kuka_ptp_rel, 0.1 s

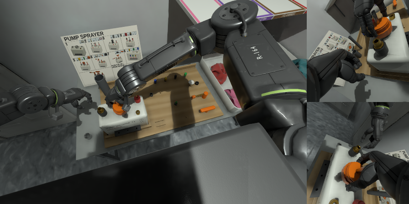R joints 93 20 -113 117 58 -45 48, 390 61 205, -4 -8 -100, 45 89 -9, 68, tips 12 -1 105, 20 80 106, 5 79 105, -8 33 55, -18 33 50. L joints 87 70 -111 120 73 -33 5, 443 208 191, 0 0 -100, -65 76 0, 21, tips 12 -23 105, 20 -56 105, 5 -56 105, -8 -34 55, -18 -33 50. Torso joints 852. Base. Head -15 61. Camera 117 -16 683, 46 -13 -88, -26 -97 0

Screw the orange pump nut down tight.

R: PTP_REL {A1 -0.27, A2 -0.14, A3 0.30, A4 -2.89, A5 12.72, A6 1.08, A7 -19.84}
R: GRIP(67.7)
L: PTP_REL {A1 0.00, A2 -0.01, A3 0.01, A4 0.02, A5 -0.03, A6 -0.02, A7 0.05}
L: GRIP(21.0)
